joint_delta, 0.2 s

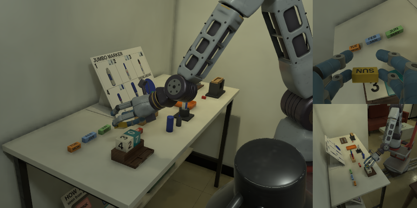R joints -10 24 127 51 -33 89, 915 -5 142, 76 -30 -58, -57 -74 -35, 36, tips 19 -26 146, 18 26 147, -18 29 147, -18 -29 147. Torso joints 330. Base. Camera 780 825 536, 2 -93 -37, -100 -4 5

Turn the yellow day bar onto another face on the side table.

R437555451626388408501t500500500i500500500m500488497r500513497 B500500500
